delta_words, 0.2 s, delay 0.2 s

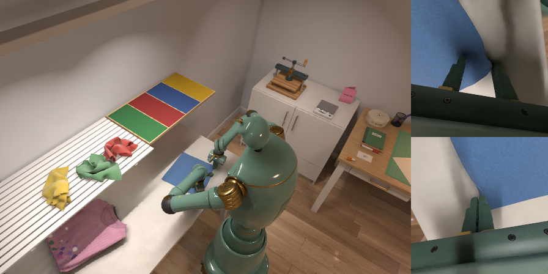R 178 1495 1229, -7 100 -2, -88 -6 48, 1. L 67 1509 1033, -1 100 2, 28 2 -96, 43. Base. Camera 2302, 5 70 71, 100 -8 0

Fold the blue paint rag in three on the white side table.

R right 0 open 1 L left 3 down 3 away 7 tipaway 0 close 14 B500500500
